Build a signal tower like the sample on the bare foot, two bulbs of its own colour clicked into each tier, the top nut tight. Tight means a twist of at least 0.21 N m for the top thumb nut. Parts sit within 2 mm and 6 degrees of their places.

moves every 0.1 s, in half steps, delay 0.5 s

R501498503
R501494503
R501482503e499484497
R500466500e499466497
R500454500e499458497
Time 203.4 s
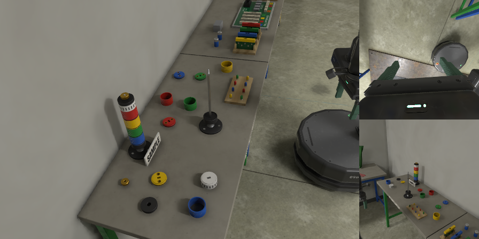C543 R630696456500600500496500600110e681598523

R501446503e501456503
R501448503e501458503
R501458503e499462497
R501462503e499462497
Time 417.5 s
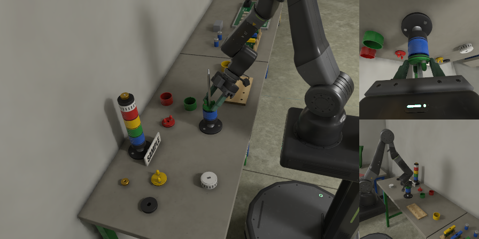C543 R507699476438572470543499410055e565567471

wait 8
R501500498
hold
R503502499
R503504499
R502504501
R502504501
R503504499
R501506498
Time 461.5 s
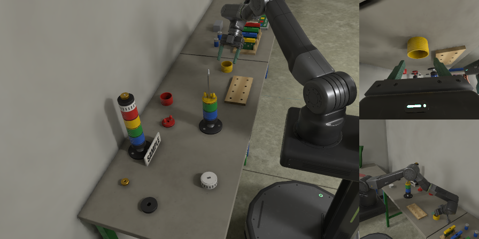C543 R536716577465572440586500449076e570623534

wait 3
R502502496499502502503
R502508496499502502496
R502516496
R501522498500500500494
R501524498
R501522498
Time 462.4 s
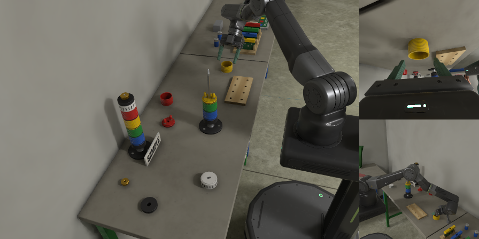C543 R536716577464572440586500449076e570623534

R502516496
R502510496
hold
R501500498502500501503
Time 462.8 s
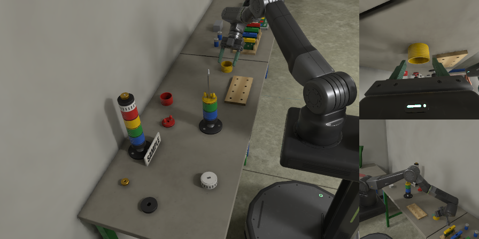C543 R536721577464571440586500449070e569626535

R501498498502500501480
hold
hold
hold
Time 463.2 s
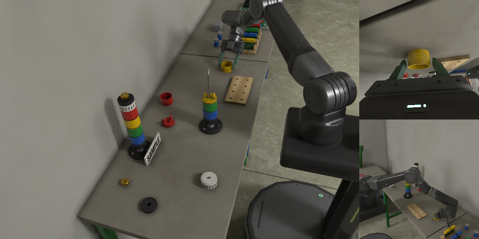C543 R536724577464571440586500449070e569628536

hold
hold
hold
hold
R501498498500500500490
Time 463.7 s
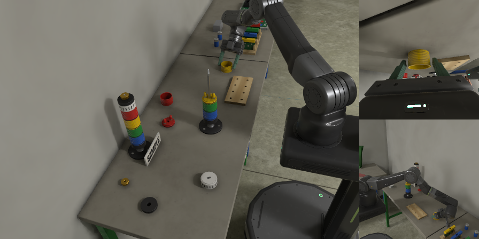C543 R536724577464572440586501449070e569627536

R501498498500500500490
R502498496500500500490
hold
hold
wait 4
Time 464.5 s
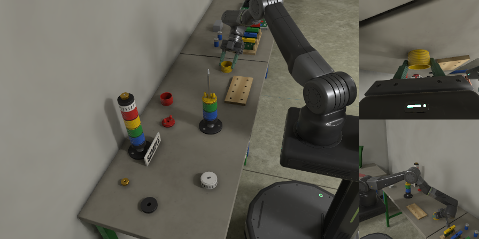C543 R536724577464572440586500449057e569627536

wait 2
R501486498
R502472496
R503450493500498500500
R501434487
R497420477
R494416465
R489420450
R482430440
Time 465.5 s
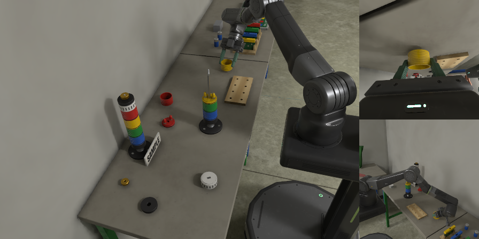C543 R536718576464572440586500449057e570623534

R480436435
R479440432
R479444428
R480448426
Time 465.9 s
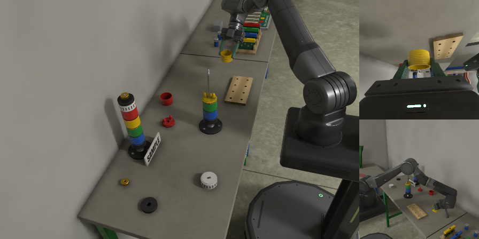C543 R534701569464572440586500449057e570608526

R483450425
R483448425
R481446424
R479446423
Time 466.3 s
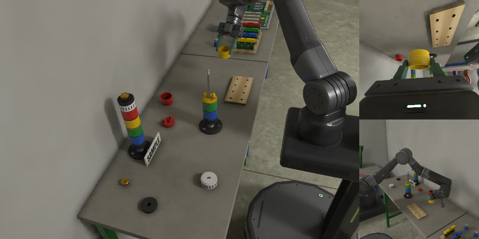C543 R529688555464572440586500449057e570593514

R479446423
R481444424
R484442427
R485442430
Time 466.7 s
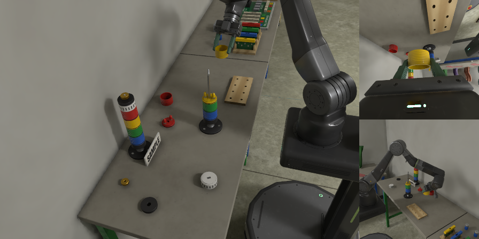C543 R525677538464572440586500449057e570580500

R484442432
R483442429
R482446427
R481454422
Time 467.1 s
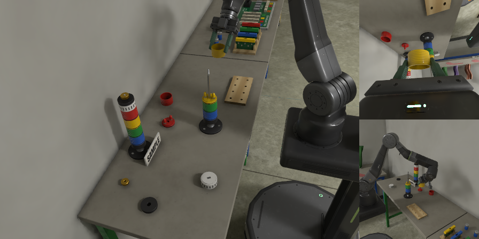C543 R520664522464572440586500449057e573570485

R481464418
R482472411
R480482411
R481494413
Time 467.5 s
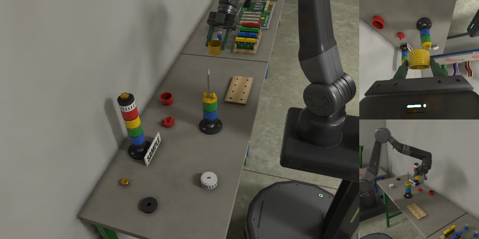C543 R516652506465572440586500449057e578563471

R483516425
R484538441
R489564465
R495582487
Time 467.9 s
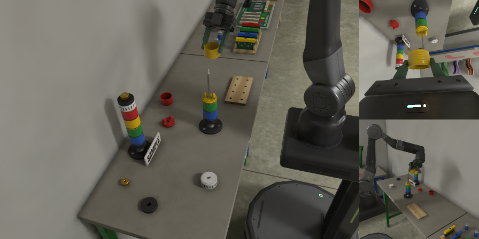C543 R511646488465572440586500449057e583559458

R498582499
R499574502
R502564501
R503556499
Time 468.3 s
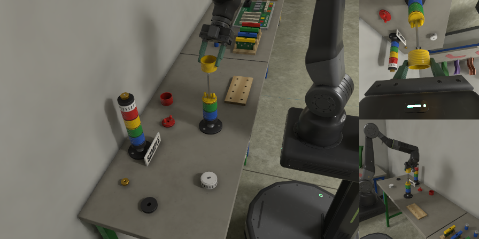C543 R508655474465572440586500450057e583558455

R503546499
R502534501
R503524499
R503518499
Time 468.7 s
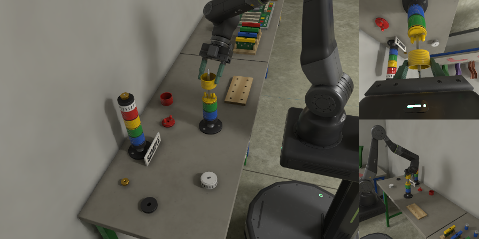C543 R507672475465571440586500450057e573562462

R503514499
R503512499
R503508499
R501504498
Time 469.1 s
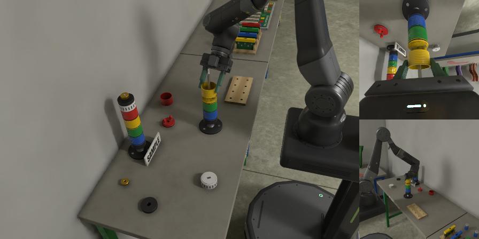C543 R507680475465571440586500450057e568565466

hold
hold
hold
hold
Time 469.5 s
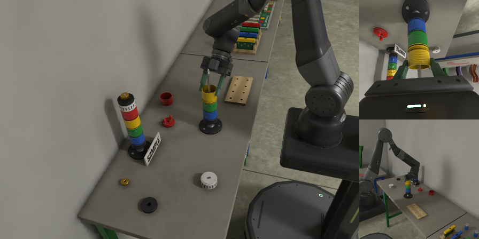C543 R508683475465572440586500449057e566566468

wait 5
R503500499
R503502499
R500504500
R500504500
R501504498
R501504498
R503504499
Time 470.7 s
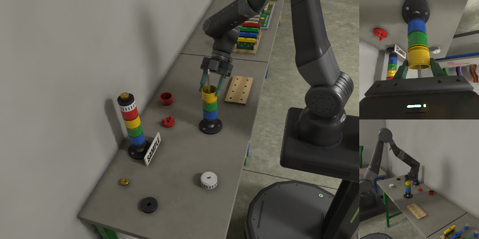C543 R508683475465572440586500449057e566566468

R503504499
R503506499
hold
R501506498
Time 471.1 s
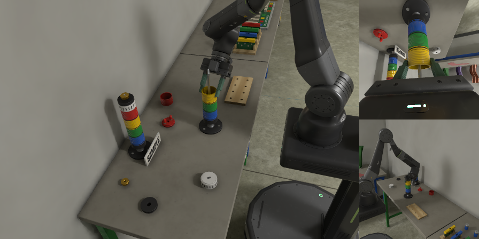C543 R507685475465572440586500449057e565566469

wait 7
R503504499500500500515
R503502499500500500520
R503500499
R501498498
hold
R503498499
R507498505
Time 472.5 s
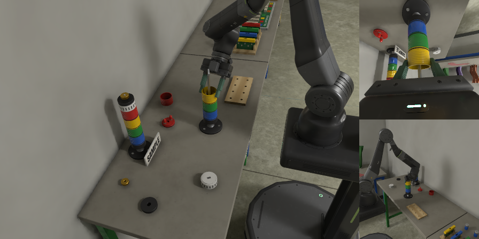C543 R508685475464571440586501449057e565566469

R510498511
R515496522
R520494530
R523494536
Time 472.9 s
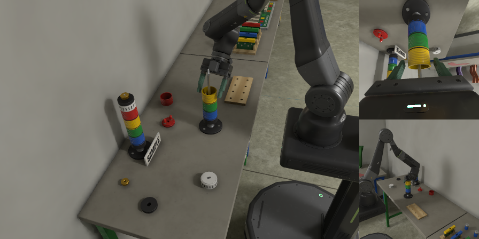C543 R508685475464571440586500449077e565566469

R522496536
R517498527
R511500516
R507498505
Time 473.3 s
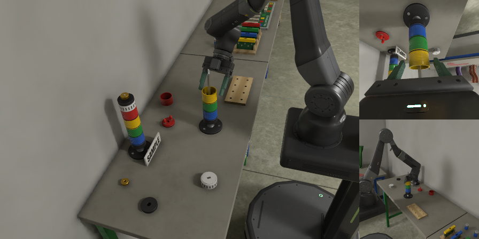C543 R510684480464571440586500449077e567566471

hold
hold
hold
hold
